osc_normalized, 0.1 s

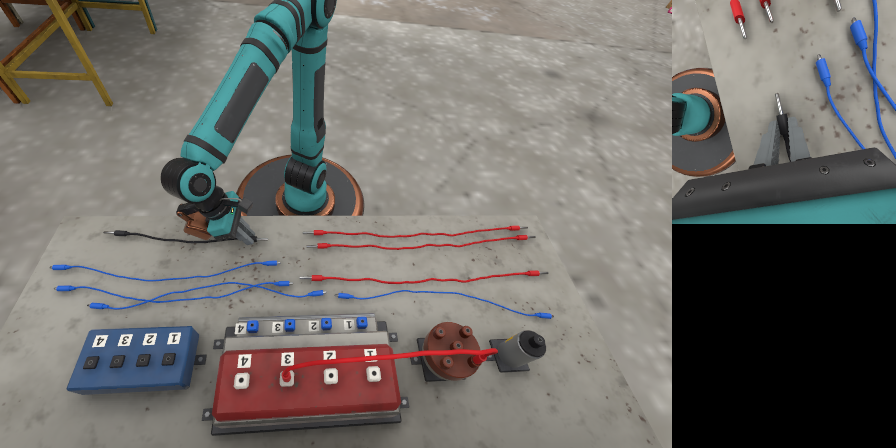R 406 -308 19, 19 37 -91, 89 -45 0, 14. Base. Camera 892 -355 720, -50 32 -81, 44 89 8

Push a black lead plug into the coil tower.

[0.038, 0.055, 0.089, -0.008, 0.010, 0.014, 1.00, 0.000, 0.000, 0.000]
